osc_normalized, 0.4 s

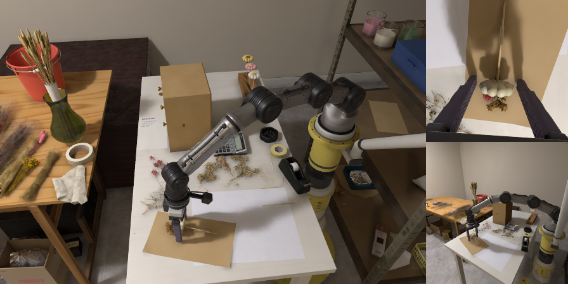R 558 271 20, 0 0 -100, 23 97 0, 66. Camera 522 812 896, -8 -71 -70, -99 11 0

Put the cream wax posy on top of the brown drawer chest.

[0.001, 0.000, -0.003, 0.000, 0.000, 0.000, -0.46]
